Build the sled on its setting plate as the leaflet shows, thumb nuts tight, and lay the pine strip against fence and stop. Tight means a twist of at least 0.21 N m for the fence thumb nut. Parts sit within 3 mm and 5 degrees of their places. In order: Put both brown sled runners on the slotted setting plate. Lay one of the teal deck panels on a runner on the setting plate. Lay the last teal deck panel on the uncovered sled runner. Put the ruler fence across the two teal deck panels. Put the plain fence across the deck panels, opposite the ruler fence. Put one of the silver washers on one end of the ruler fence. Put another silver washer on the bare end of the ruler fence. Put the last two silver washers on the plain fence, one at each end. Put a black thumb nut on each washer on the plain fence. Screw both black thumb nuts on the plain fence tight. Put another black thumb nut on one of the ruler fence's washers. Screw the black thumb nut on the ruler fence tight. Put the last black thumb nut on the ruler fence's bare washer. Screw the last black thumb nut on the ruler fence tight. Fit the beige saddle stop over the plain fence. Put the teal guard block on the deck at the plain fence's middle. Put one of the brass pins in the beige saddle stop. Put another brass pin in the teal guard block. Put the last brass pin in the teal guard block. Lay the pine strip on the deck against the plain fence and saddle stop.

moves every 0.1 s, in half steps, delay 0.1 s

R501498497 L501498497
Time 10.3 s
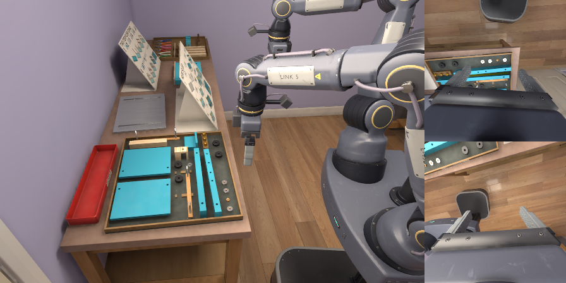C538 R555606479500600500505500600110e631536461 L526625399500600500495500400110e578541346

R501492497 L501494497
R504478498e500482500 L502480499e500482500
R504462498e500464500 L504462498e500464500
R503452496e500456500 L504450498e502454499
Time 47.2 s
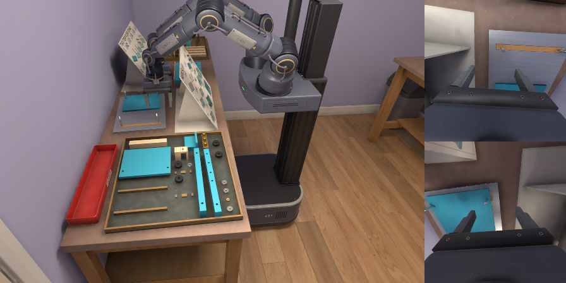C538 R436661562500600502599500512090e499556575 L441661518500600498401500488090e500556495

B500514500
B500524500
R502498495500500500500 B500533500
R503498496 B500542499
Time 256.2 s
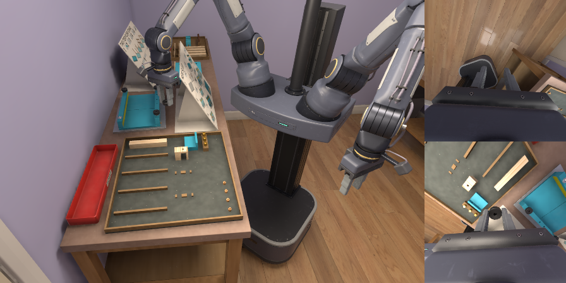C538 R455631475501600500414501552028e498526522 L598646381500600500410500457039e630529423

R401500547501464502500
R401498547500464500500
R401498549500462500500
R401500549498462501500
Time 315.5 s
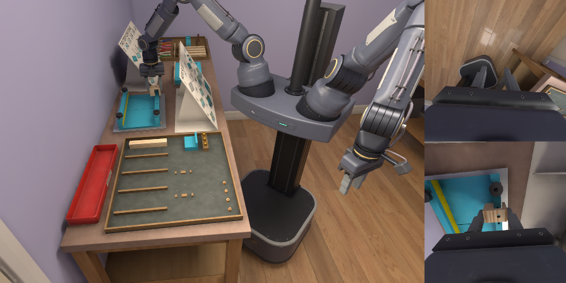C538 R430659554500600500599500516049e477542529 L598646381500600500410500457039e630530423

R503510501
R503510501
R502510499
R503510501
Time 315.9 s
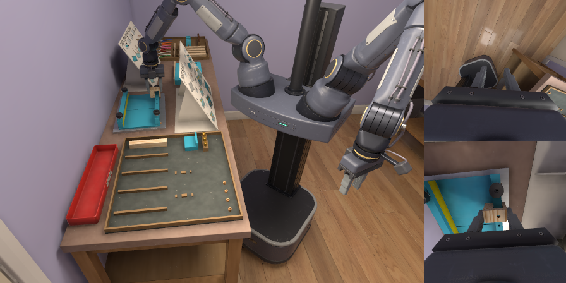C538 R430661554500600500599500516049e476543530 L598646381500600500410500457039e630530423

R503508501
R503508501
R503510501
R503510501
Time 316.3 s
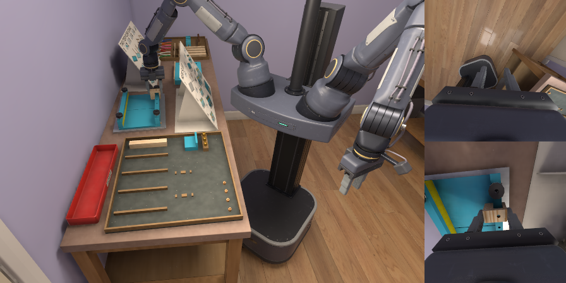C538 R430663553500600500599500516049e474544530 L598646381500600500410500457039e630530423

R503510501
R503510501
R503510501
R503508501
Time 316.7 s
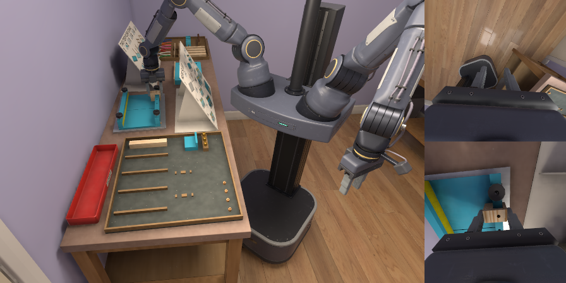C538 R430666554500600500599500516049e473546530 L598646381500600500410500457039e630530423

R503506501
R503498501
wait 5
R503498501500500500514
R503498501500500500510
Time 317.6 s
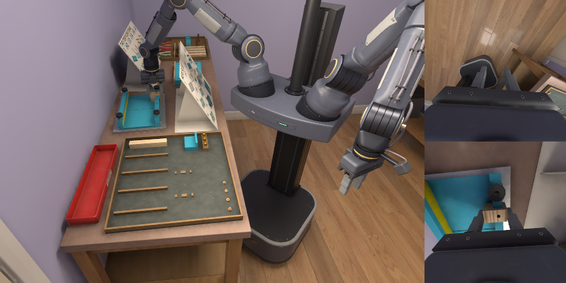C538 R430667553500600500599500516049e473547530 L598646381500600500410500457039e630530423

hold
R501498502
hold
hold
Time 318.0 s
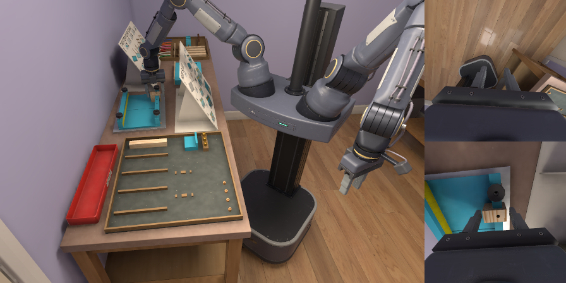C538 R430667553500600500599500516059e473547530 L598646381500600500410500457039e630530423

hold
hold
R504472498
R503444492500496500500
R505430473502490504500
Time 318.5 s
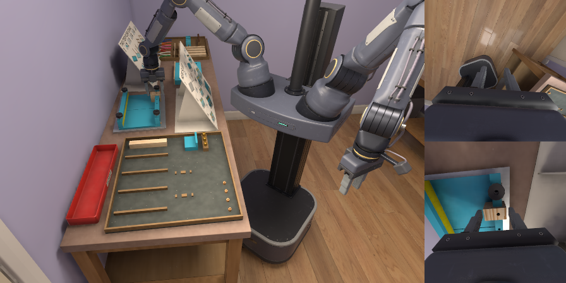C538 R430663553500600500599500516059e474545529 L598646381500600500410500457039e630530423

R507434452504486504527
R510450426510478506500
R512472407512470507500
R512488398511468508500
